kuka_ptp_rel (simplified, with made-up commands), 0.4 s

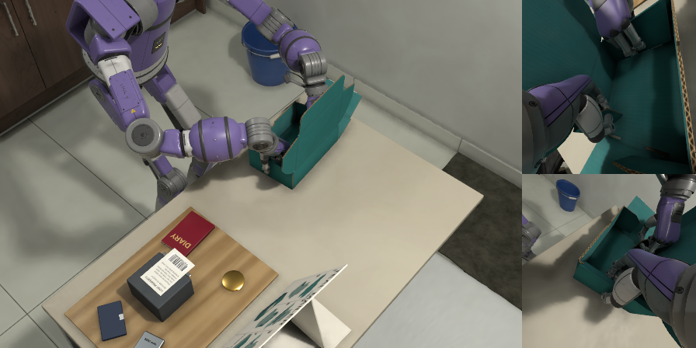R joints 82 30 -63 82 79 -75 -49, 519 -82 832, 1 -19 -98, 0 98 -19, 18, tips 15 31 124, 23 64 124, 6 64 123, -10 44 59. L joints 62 25 -36 93 43 -71 -22, 567 98 833, 13 13 -98, -60 80 3, 0, tips 16 -35 107, 20 -49 107, 7 -46 60, -10 -43 55. Torso joints 425. Base. Camera 1220 -1008 2246, -39 49 -78, 80 60 -3

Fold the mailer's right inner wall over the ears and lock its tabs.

R: PTP_REL {A1 -4.96, A2 2.66, A3 6.18, A4 -1.40, A5 9.43, A6 3.82, A7 -9.68}
R: GRIP(1.7)
R: SET_thumb({thumb_x 0.7, thumb_y 2.9, thumb_z -2.1})
R: SET_index({index_x 0.3, index_y 2.0, index_z 1.0})
R: SET_middle({middle_x 0.0, middle_y -1.7, middle_z -0.5})
R: SET_ring({ring_x -0.7, ring_y 2.8, ring_z 0.9})
L: PTP_REL {A1 0.19, A2 -0.16, A3 -0.06, A4 -0.43, A5 0.16, A6 0.02, A7 -0.30}
